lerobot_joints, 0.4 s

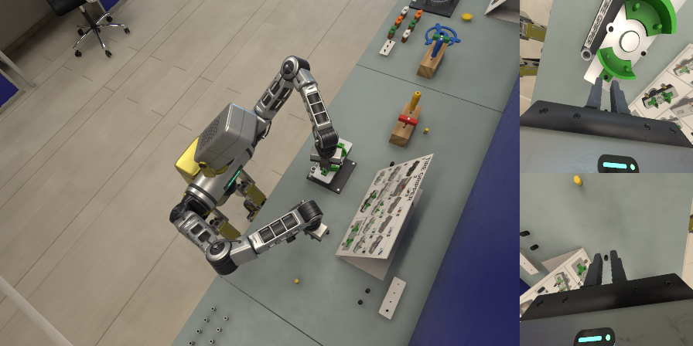R joints 120 14 -101 76 -61 93 156, 463 -31 177, 0 0 -100, -100 9 0, 16. L joints -21 139 32 113 -48 75 150, 376 240 155, 1 0 -100, 94 34 0, 16. Torso joints 302. Base. Camera 636 -338 1316, -36 32 -88, 82 55 -13
{"right_j1.pos": 119.6, "right_j2.pos": 13.6, "right_j3.pos": -100.9, "right_j4.pos": 76.3, "right_j5.pos": -61.3, "right_j6.pos": 93.5, "right_j7.pos": 155.8, "right_grip.pos": 14, "left_j1.pos": -21.2, "left_j2.pos": 138.7, "left_j3.pos": 31.8, "left_j4.pos": 112.9, "left_j5.pos": -47.7, "left_j6.pos": 74.9, "left_j7.pos": 149.7, "left_grip.pos": 14, "t1.pos": 302.1, "forward.pos": 0.0, "left.pos": 0.0, "turn_left.pos": 0.0}

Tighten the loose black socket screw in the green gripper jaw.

{"right_j1.pos": 119.6, "right_j2.pos": 13.6, "right_j3.pos": -100.9, "right_j4.pos": 76.4, "right_j5.pos": -61.4, "right_j6.pos": 93.5, "right_j7.pos": 155.9, "right_grip.pos": 14, "left_j1.pos": -22.7, "left_j2.pos": 139.1, "left_j3.pos": 29.5, "left_j4.pos": 115.4, "left_j5.pos": -49.6, "left_j6.pos": 70.3, "left_j7.pos": 153.4, "left_grip.pos": 14, "t1.pos": 302.0, "forward.pos": 0.0, "left.pos": 0.0, "turn_left.pos": 0.0}
